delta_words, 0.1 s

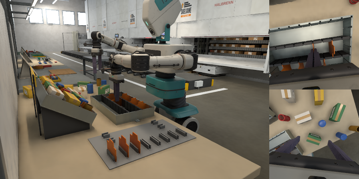R -284 222 1436, 0 100 0, 9 0 100, 128. L -112 364 1147, 0 100 0, -51 0 86, 2. Base. Camera 1259, 0 25 97, 100 -1 0

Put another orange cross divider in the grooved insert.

R right 0 L down 1 tipaway 0 open 22 B500500500
